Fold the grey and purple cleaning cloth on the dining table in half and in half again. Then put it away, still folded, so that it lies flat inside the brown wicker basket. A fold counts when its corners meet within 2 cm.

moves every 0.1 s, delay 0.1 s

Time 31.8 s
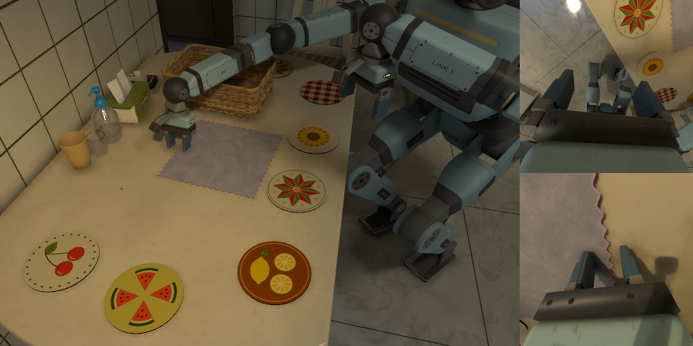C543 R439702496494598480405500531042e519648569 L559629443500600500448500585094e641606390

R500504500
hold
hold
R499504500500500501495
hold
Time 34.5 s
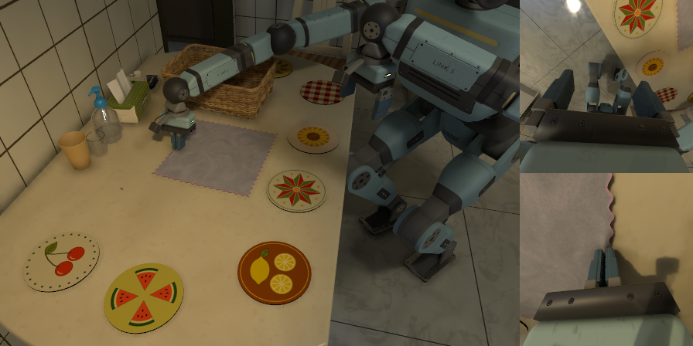C543 R439702496493598480405500532004e519648569 L559629443500600500448500585094e641606390

R523475493504499513500
R527477492505499516500
R530484491506500517500
R533491490506500518500
R534495489505500518500
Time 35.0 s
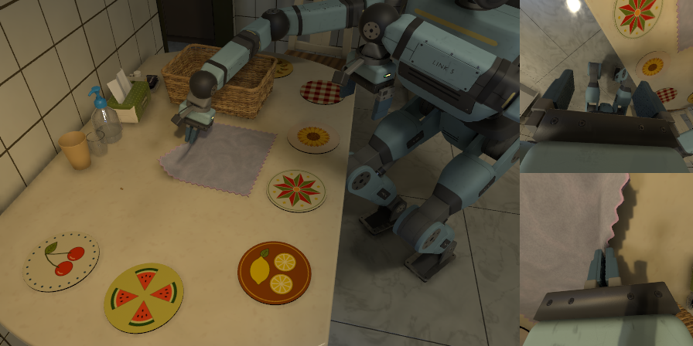C543 R452692492469594489409473530004e515641585 L559629443500600500448500585094e641606390

R535498489505500517500
R541500487504500511500
R548501484502500504500
R551503484
R551507485
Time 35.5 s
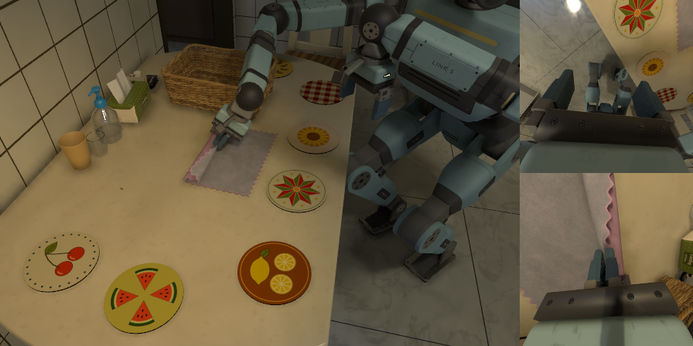C543 R474691485447585495418450527004e514638585 L558629443500600500448500585094e641606390

R548513485
R542517487
R532517490
R522514493 L500500500
R511508496
